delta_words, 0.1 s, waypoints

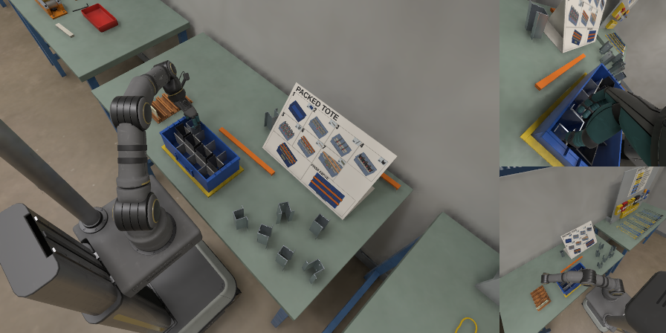R -221 923 774, -8 99 8, 68 12 -72, 37, tips 13 12 104, 18 62 105, 4 62 105. Base. Camera 1031, 0 85 52, 100 0 0

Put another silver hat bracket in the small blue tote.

R up 12 away 1 close 1t500503500i500501500m500500500 B500500500
